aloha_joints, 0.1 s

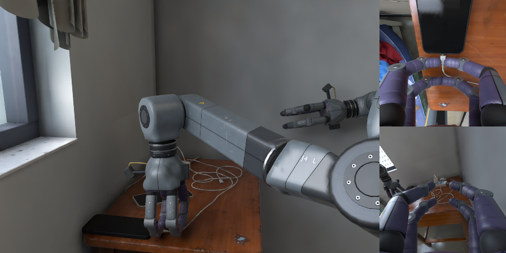R joints -10 54 -31 129 57 -7 85, 564 -49 926, 62 76 -18, 72 -65 -27, 29, tips 22 -25 176, 22 24 176, -22 24 176, -22 -24 176. L joints -12 31 9 109 35 -104 137, 442 478 748, -8 -3 -100, 70 -72 -3, 4, tips 23 11 156, 22 -12 156, -22 -7 154, -22 7 154. Torso joints 663. Camera -128 812 1132, 81 -55 -21, -56 -83 0
[-0.213, 0.539, 0.165, 1.910, 0.603, -1.813, 2.387, 0.03, 0.023, 0.011, 0.156, 0.022, -0.012, 0.156, -0.022, -0.007, 0.154, -0.022, 0.007, 0.154, -0.175, 0.938, -0.538, 2.256, 0.991, -0.126, 1.487, 0.19, 0.022, -0.025, 0.176, 0.022, 0.024, 0.176, -0.022, 0.024, 0.176, -0.022, -0.024, 0.176, 0.663]

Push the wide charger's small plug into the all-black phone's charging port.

[-0.205, 0.542, 0.165, 1.899, 0.604, -1.811, 2.385, 0.00, 0.023, -0.003, 0.147, 0.022, 0.009, 0.142, -0.022, 0.010, 0.143, -0.022, -0.010, 0.143, -0.174, 0.934, -0.538, 2.255, 0.989, -0.130, 1.487, 0.20, 0.022, -0.025, 0.176, 0.022, 0.024, 0.176, -0.022, 0.024, 0.176, -0.022, -0.024, 0.176, 0.663]
